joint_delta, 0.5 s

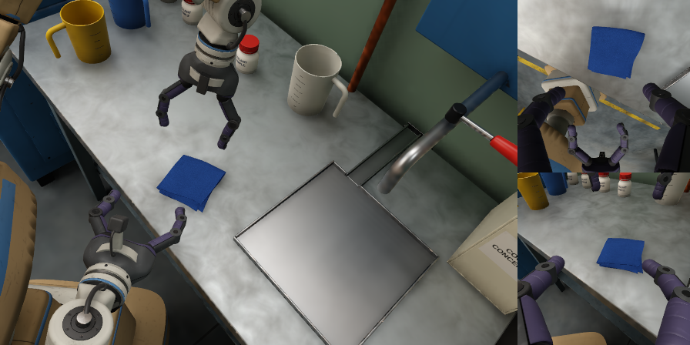R joints 61 4 -72 115 -41 -32 172, 272 189 908, 8 92 -39, 99 -13 -9, 89, tips 0 -53 146, 0 53 147. L joints -28 138 36 109 -64 50 -45, 330 325 942, -19 -21 -96, 97 -21 -14, 89, tips 0 53 146, 0 -53 147. Torso joints 378. Camera 402 -98 1490, 7 54 -84, 99 5 12

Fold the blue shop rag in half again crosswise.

R452474590508395484504501t500500500i500500500 L514514495481485527481501t500500500i500500500
